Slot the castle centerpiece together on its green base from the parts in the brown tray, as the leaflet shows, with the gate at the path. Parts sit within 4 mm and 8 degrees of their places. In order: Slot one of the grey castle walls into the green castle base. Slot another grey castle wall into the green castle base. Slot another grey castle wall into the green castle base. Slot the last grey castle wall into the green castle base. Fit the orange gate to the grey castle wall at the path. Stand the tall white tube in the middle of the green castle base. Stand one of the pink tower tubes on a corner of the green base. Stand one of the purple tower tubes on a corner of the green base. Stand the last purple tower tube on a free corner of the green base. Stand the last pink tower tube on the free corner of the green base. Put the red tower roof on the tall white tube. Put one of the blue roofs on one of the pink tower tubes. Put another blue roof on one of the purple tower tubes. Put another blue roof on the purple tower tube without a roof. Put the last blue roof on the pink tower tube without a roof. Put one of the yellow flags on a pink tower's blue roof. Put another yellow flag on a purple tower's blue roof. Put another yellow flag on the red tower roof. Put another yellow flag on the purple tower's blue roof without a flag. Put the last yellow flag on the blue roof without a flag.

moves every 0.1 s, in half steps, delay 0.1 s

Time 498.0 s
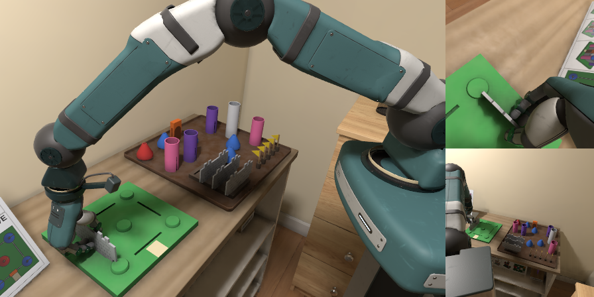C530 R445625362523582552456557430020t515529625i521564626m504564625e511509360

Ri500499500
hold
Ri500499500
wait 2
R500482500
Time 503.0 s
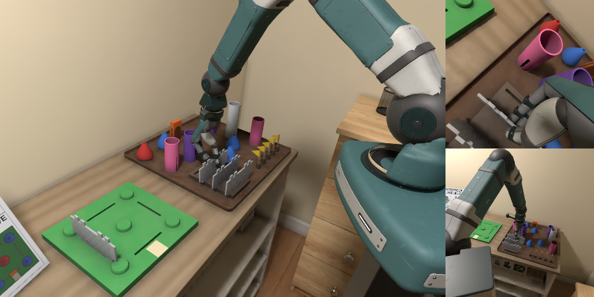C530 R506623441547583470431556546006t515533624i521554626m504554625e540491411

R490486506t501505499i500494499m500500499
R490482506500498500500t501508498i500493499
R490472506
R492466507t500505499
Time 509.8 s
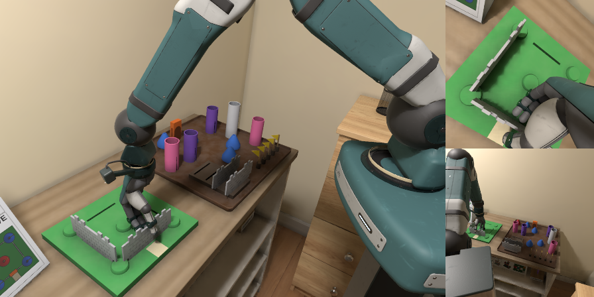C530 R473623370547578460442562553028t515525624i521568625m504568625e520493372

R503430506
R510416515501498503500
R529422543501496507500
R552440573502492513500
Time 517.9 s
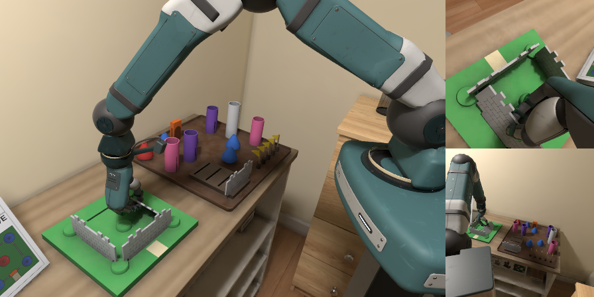C530 R462623389522580556469560426001t516537624i521554625m504552625e516499374

R503502506
R505500507
R506500510
R507500513
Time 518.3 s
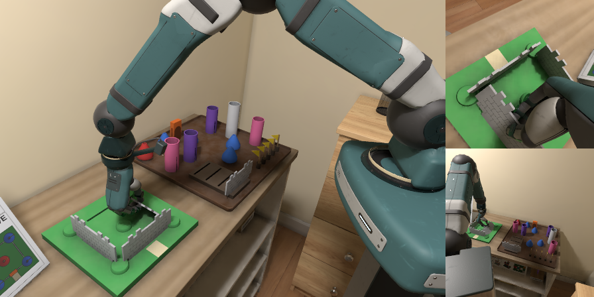C530 R463623389522580556469560426001t516537624i521554625m504552625e517499375

R509500516
R511500517
R511504517
R511508517
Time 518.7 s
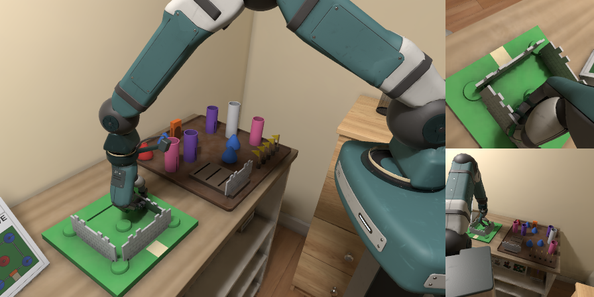C530 R464623392522580556469560426001t516536624i521554625m504552625e517498376

hold
Ri500499500
hold
hold
R505502507t500503500i500499500m500499500
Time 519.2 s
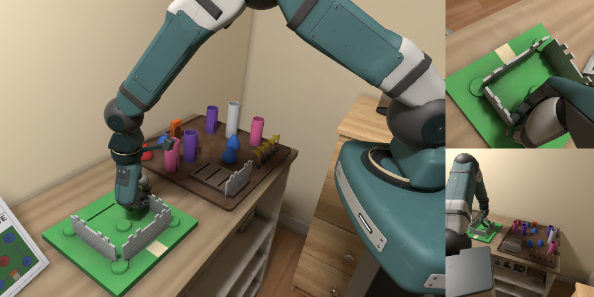C530 R466623394522580556469560426004t516534624i521554625m504552625e518498377

R508502511499502497500t500499500i500499500m500499500
R506502510t500498500i500502500m500502500
R503502504500502500500t500497500i500504500m500504500
Rt500499499m500504500
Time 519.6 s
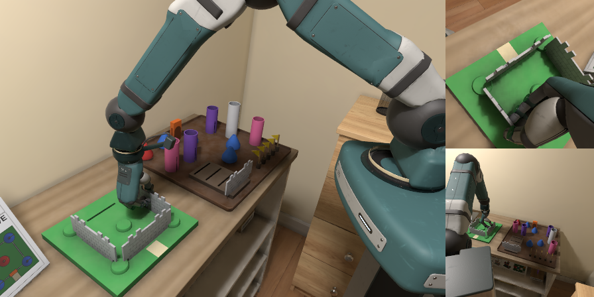C530 R467623396523580556469560426009t517530625i521555625m504554625e518498378

Rt500502499i500500499m501500500
Rt499493500i500510500m500513500
Rt499492500m500512500
Rt499494500i500510501
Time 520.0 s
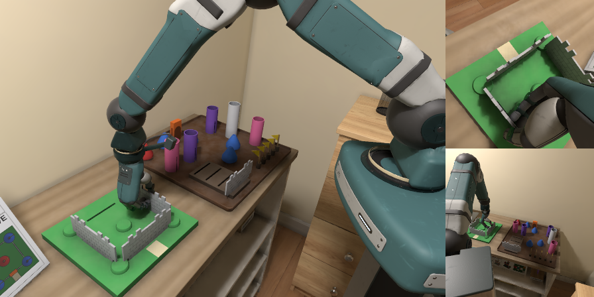C530 R467624396523580555468560427014t516530624i521559625m505558626e518498378

Rt499500500i500504500
hold
hold
hold
R500482500
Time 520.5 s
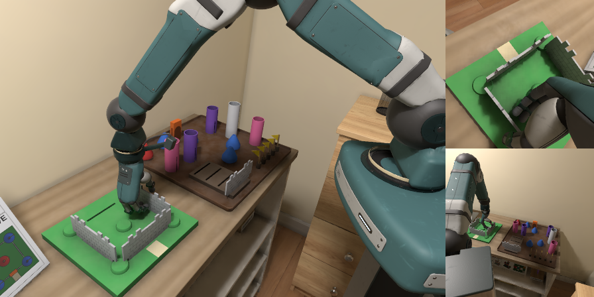C530 R467624396523580556468560427028t515525625i521569625m505568626e518498378

R501460503
R504436502500502500500
R511424506500508500500
R530424520500526500500
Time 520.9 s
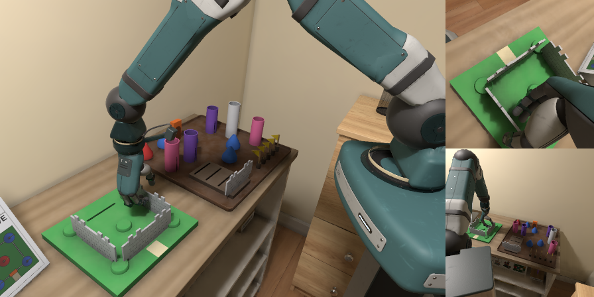C530 R467616396523580555468560427028t515525625i521569625m505568626e521493377

R557438537498548499500
R584466554499570497500
R601492565499584497500
R609508572500594500500
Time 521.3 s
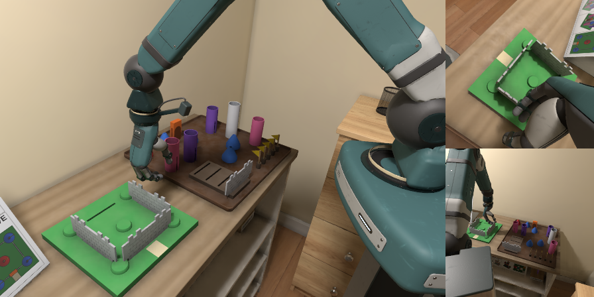C530 R479604402539580545447560440028t515525625i521569625m505568626e531482381

R611514573500598500500
R612514571498600499500
R608514569498598499500
R599514564500590500500
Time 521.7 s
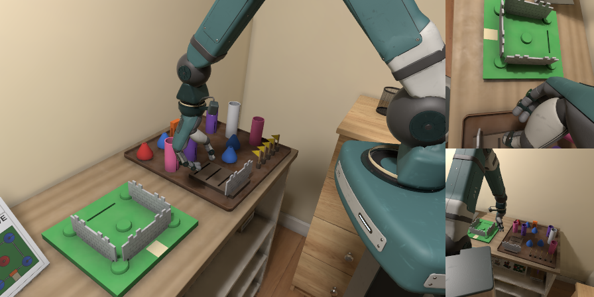C530 R503606416559580509421560489028t515525625i521569625m505568626e541477391

R588514556500580500500
R574516544500566500500
R555518534500552500500
R531514519500530500500
